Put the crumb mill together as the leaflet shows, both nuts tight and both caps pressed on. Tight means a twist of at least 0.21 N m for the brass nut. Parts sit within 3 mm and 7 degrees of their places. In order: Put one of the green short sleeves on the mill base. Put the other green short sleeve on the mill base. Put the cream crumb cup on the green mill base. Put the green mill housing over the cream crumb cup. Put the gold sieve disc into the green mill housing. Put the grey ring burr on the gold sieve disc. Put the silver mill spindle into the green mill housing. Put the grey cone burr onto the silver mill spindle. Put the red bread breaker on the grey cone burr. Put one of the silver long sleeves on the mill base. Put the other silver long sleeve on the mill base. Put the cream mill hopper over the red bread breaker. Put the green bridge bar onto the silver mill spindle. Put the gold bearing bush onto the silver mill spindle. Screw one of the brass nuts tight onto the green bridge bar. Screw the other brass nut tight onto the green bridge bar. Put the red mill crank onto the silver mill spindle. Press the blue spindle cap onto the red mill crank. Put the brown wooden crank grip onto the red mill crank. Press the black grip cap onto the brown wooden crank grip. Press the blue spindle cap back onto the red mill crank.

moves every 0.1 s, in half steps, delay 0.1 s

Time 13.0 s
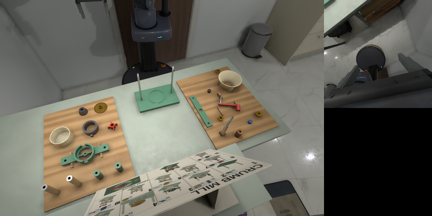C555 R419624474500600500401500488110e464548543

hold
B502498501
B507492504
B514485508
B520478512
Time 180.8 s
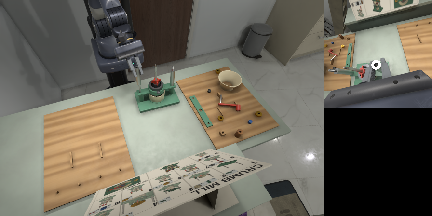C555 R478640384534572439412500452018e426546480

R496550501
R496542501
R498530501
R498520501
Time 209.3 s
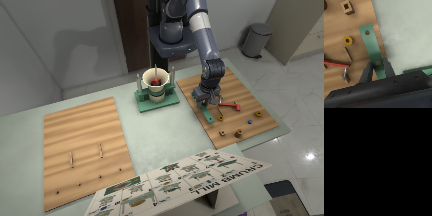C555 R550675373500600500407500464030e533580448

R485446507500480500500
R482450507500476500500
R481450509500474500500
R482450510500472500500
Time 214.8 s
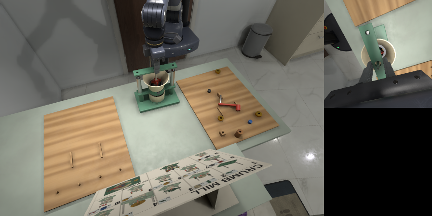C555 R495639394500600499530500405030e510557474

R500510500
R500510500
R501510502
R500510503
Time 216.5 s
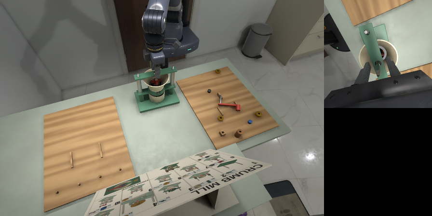C555 R495644394500600500530500405045e510558473

hold
R500496500
R501490502
R501478502
R501464502
R501450502
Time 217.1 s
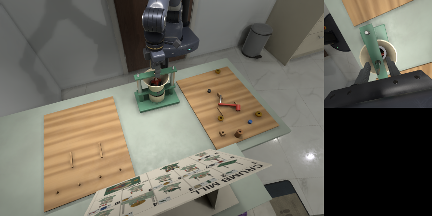C555 R496642393500600500530500405045e510558473

R503442503
R510444499500498500500
R520450493500496500500
R542472482500492500500
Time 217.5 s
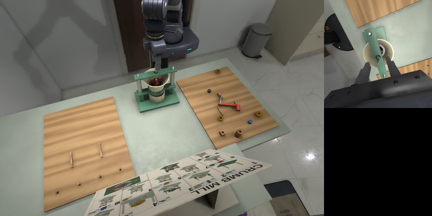C555 R497630393500600499530499405045e511556476

R563496472500490500500
R575508467500488500500
R578512464502488499500
R579516466502488499500
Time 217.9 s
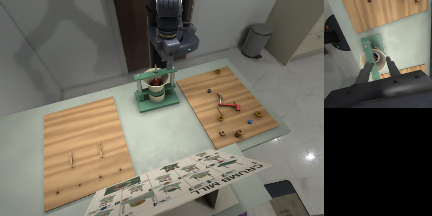C555 R509627388499600499537500407045e515558472

R579518466500488500500
R580520468499490498500
R580524468499490498500
R576538469499488498500
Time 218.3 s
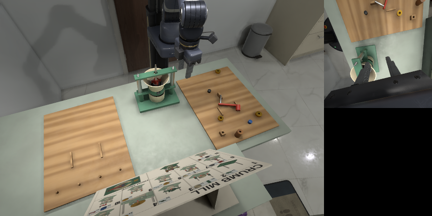C555 R527631380500600500545500411045e521563464

R570552471499488498500
R566560475500488500500
R566564475500488500500
R566568472499488498500
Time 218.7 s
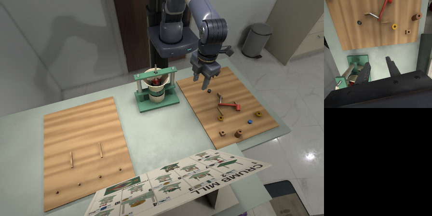C555 R543642373500600500553500415045e528571455

R563566472499490498500
R563566469499490498500
R563566469499488498500
R564566473500490500500
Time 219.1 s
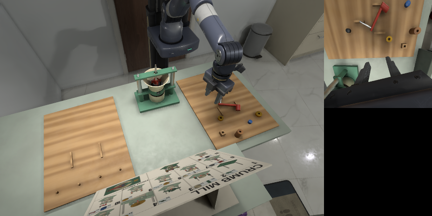C555 R558657366500600500560500420045e536583447

R558564479498492501503
R545558485497492500500
R529546491499494498497
R513538497
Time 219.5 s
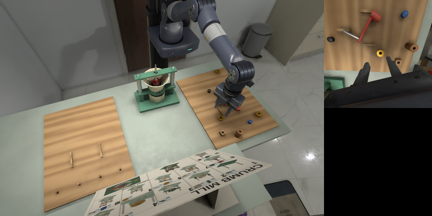C555 R571672361500600500566500425048e544596440

R503534500
R498528501
R498528501
R497526500
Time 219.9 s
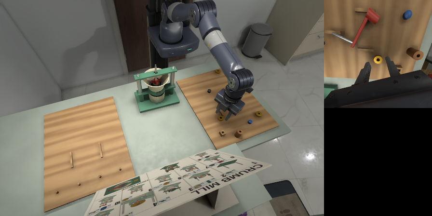C555 R572680361500600500566500425043e545601438

R497524500500500500503
R498516501
R498506501500500500497
R498500501
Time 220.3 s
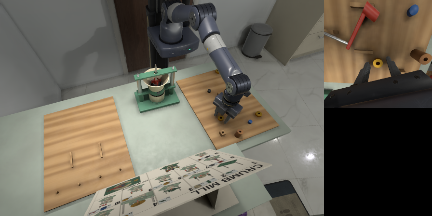C555 R572685360500600500566500425046e545603437

hold
hold
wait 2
R498498501499500498493
hold
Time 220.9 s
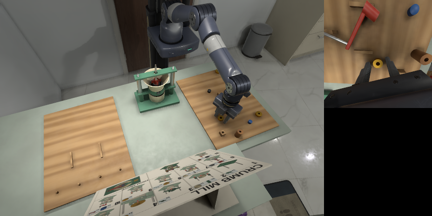C555 R572685360500600500566500425041e545604437

R498498501500500500493
hold
R500498503500500500493
hold
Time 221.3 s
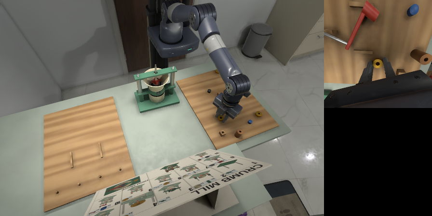C555 R572685360500600500566500425026e545603437

R498498501500500500493
hold
hold
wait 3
R498494501
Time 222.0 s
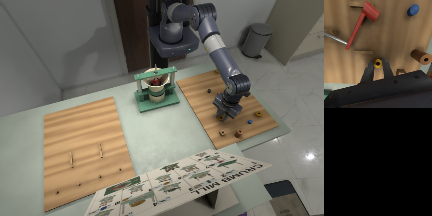C555 R572685360500600500566500425024e545603437

R501488502
R501474502
R498460501
R494446502
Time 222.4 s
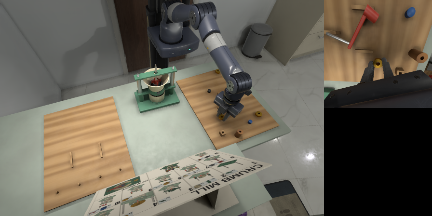C555 R573682360500600500566500425024e545602438

R488440505
R472436514500502500500
R457430521500504500500
R447426527500504500500
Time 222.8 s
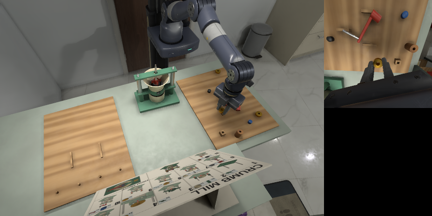C555 R568668362500600500566500424024e543595441

R441426530500504500500
R437426531500504500500
R435426532501504502500
R435426532501504502500
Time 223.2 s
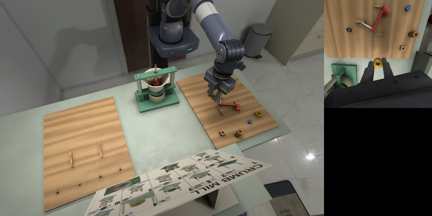C555 R555652368500600499563499422024e536580449

R438424532500506500500
R437424534500506500500
R439426534503506500500
R438430532503506500500
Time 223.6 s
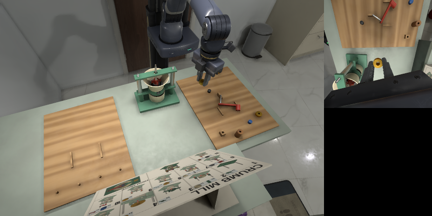C555 R540634376500600500559500420024e527567459

R435436529500506500500
R433454529500506500500
R431474528500506500500
R427488526500506500500
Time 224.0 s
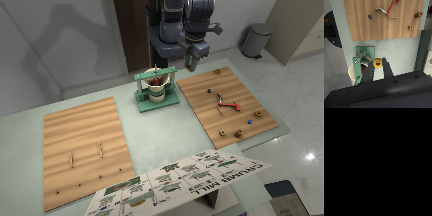C555 R525624382501600500555499417024e520561467

R427494526500506500500
R429496527500506500500
R428496530500506500500
R428496530500506500500
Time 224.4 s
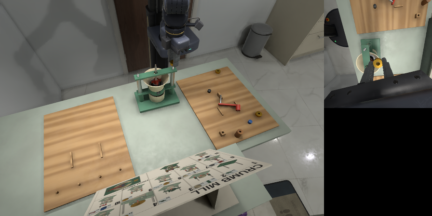C555 R511623387501600500552499415024e516559471

R431498528501506502500
R443502523500506503500
R459506520
R476512512500502500500
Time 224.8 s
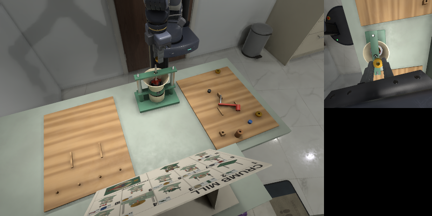C555 R497624393500600500548500412024e511556476

R491514505
R498512501
R498506501
hold
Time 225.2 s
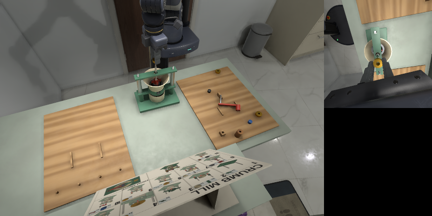C555 R496626393501600500548500412024e510556476

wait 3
R500500503
R500504503
R498506501
R500508500
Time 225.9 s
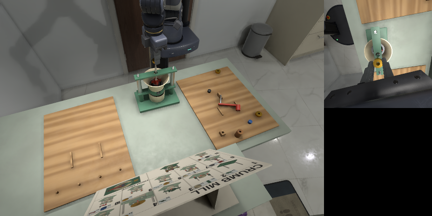C555 R495627394501600500548499412024e510556476

R500510503
R500512503
R498514501
R500518500
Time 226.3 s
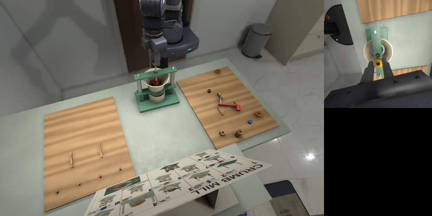C555 R495629394501600500548500412024e510556476

R500520500
R500522503
R500524503
R501524502
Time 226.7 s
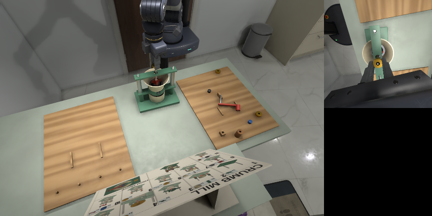C555 R495634393501600500548500412024e510557475

R501524502
R501518502
R500510500
R498508501
